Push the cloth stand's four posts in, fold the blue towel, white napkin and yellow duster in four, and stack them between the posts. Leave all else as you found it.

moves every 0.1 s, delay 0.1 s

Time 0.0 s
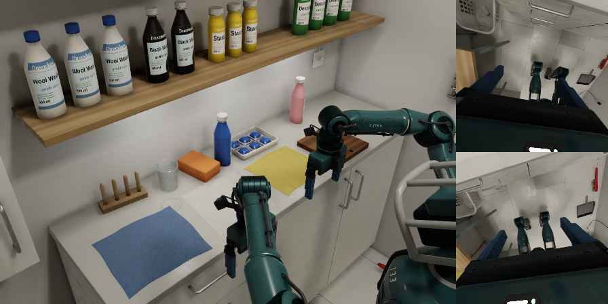C533 R567679475500600500574500567110e641637488 L514688417501600500575499566110e522637342

hold
R500498500 L500498500
R500493500e500493500 L500493500e500493500
R500486500e500485500 L500486500e500485500
R500479500e500480500 L500479500e500480500
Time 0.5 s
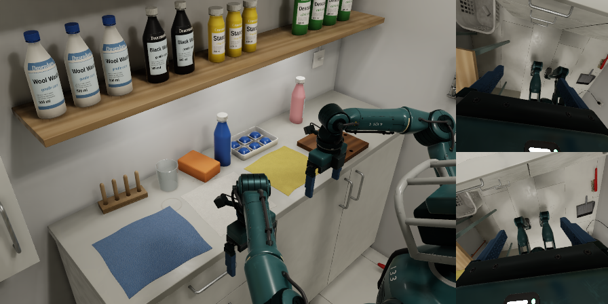C533 R567676475500600500574500567110e641636488 L514685417501600500575499566110e522636342

R500475500e500478499 L500475500e501478500
R500475500e500478499 L500475500e501478500
R500479500e500480500 L500479500e500479500
R500479500e500479500 L500479500e500479500
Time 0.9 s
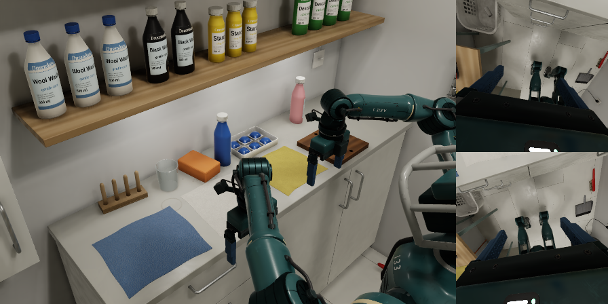C533 R567666475500600500574500567110e641627488 L514675417501600500575499566110e522627342

R500479500e500479500 L500479500e500479500
R500480500e500479500 L500480500e500479500
R500480500e500479500 L500480500e500479500
R500480500e500480500 L500480500e500480500
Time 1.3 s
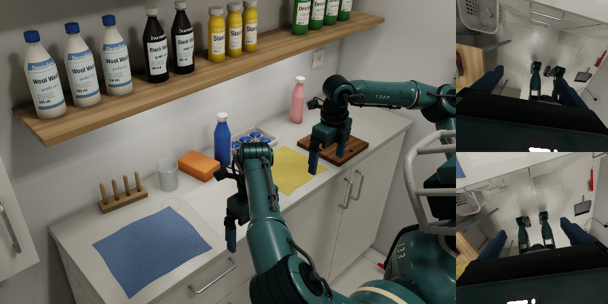C533 R567657475500600500574500567110e641618488 L514666417501600500575499566110e522617342

R500479500e500480500 L500479500e500480500
R500481500e500480500 L500481500e500480500
R500483500e500480501 L500483500e499481500
R500488500e501483502 L500488500e498483500
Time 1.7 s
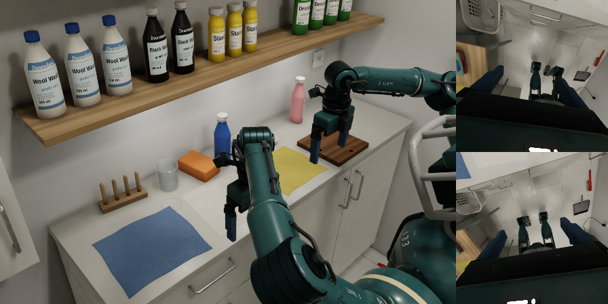C533 R567648475500600500574500567110e641609488 L514657417501600500575499566110e522609342

hold
hold
hold
hold
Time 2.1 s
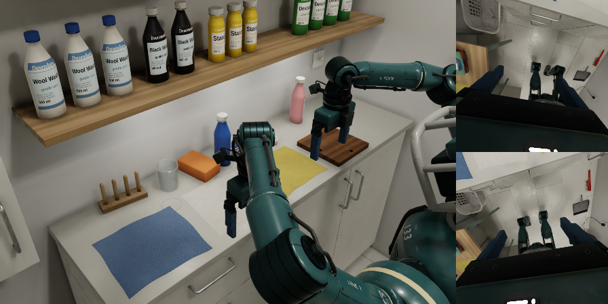C533 R567646475500600500574500567110e641605488 L514655417501600500575499566110e522604342

hold
R500499500
L499500500
L497501501501501502500
L493502501502502503500
L490503502503504505500
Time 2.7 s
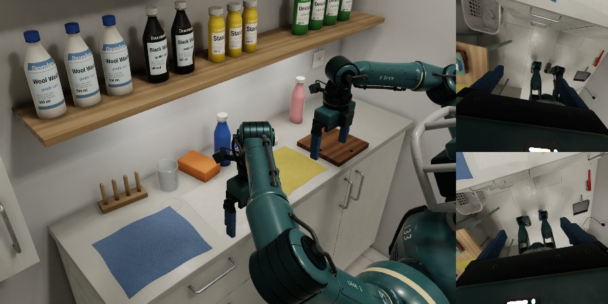C533 R567646475500600500574500567110e641605488 L513656417499600501575500566110e522605341

L486504503504505507500e501500494
L483504503505506508500e502500492
L480504504506508510500e501502491
L477504505507510512500e501504490
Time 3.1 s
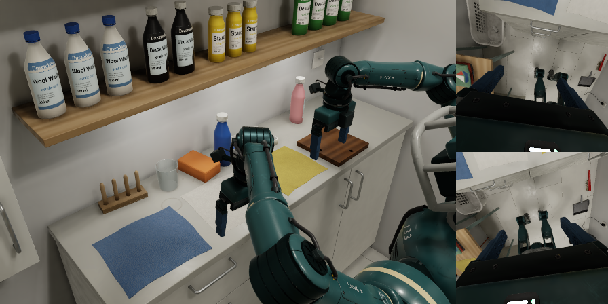C533 R567646475500600500574500567110e641605488 L507657418490599507579503561110e522605339

L474503505507511514500e501504489
L473501506507513516500e501505488
L472500507507516518500e501506487
L473499508506518520500e501507486
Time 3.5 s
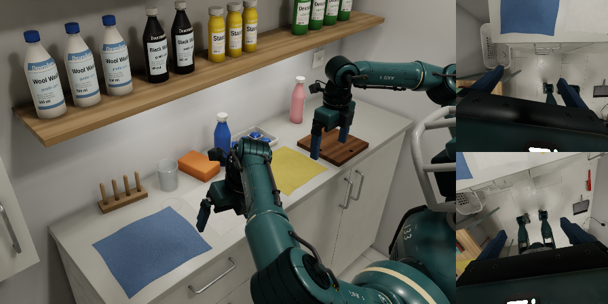C533 R567646475500600500574500567110e641605488 L495659421470593522588518545110e522608333

L475497509506520521500e501508485
L478494511505522523500e500509484
L482492512505524525500e500510484
L487490514504526527500e501511483
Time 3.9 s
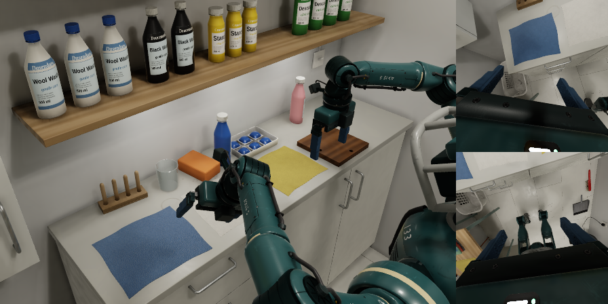C533 R567646475500600500574500567110e641605488 L486657424454580539589541522110e522610328

L492485515504528529500e502512482
L495478514505528531500e502515480
L495468510507526534500e502519477
L493457504509523535500e503522475
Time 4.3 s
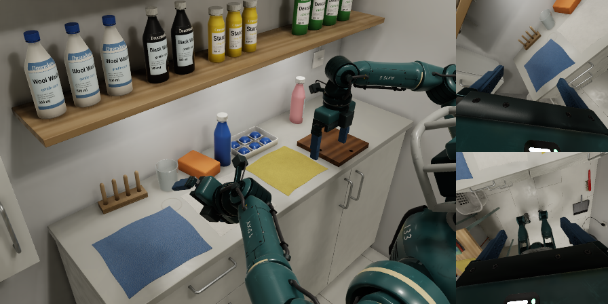C533 R567646475500600500574500567110e641605488 L481649431446549568561579491110e523618318

L492450498510520536500e504525475
L494450493510517536500e503527477
L500453491509516537500e501529480
L507459491508516538500e498531484
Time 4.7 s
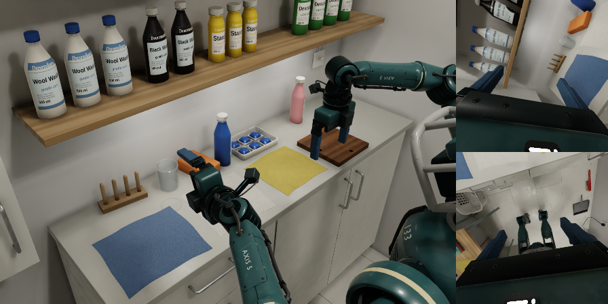C533 R567646475500600500574500567110e641605488 L478631430452514586514599492110e524626310

L515468492506515539500
L521476493505515540500
L526485495503515541500
L531494498502515542500e490531500
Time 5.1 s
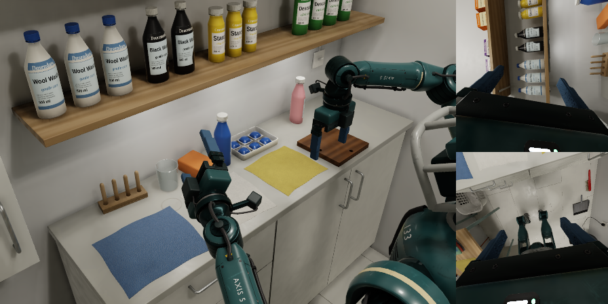C533 R567646475500600500574500567110e641605488 L484616427475483595456590504110e523639305

L535503500501515542500e488529505
L537512503499515542500e487525508
L538519505498516542500e486520511
L537526506497516542500e485516514
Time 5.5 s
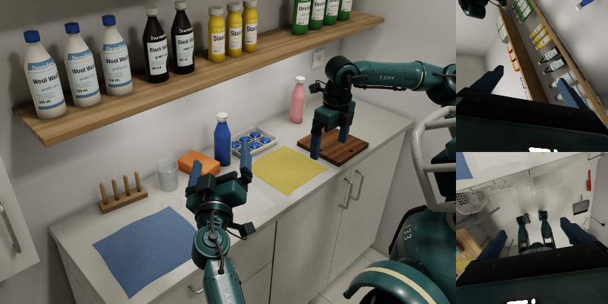C533 R567646475500600500574500567110e641605488 L500617427512478597414546521110e518651306

L535534507497517543500e484515517
L530538506496517541500e484512519
Re500498500 L525542505494517541500e485506520
Re500500499 L519543504493517540500e486501521
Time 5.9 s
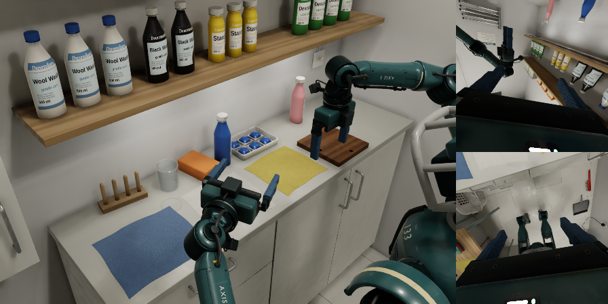C533 R567646475500600500574500567110e641604488 L516633430546504589413483546110e511658315

L515547503491518543500e485499524
Re500499499 L507546501490518542500e486495523
L498542498489516538500e489492521
L491535495489515535500e491490520
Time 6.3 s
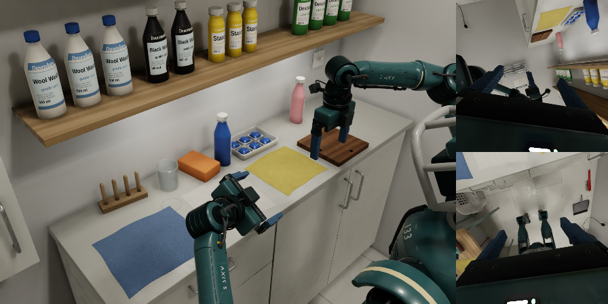C533 R567646475500600500574500567110e641604488 L521650431553541574446450567110e506657322

L486531493488514533500e493487517
L481526492487512531500e494485517
L478520491486511530500e495485515
L476514489486510528500e496485515
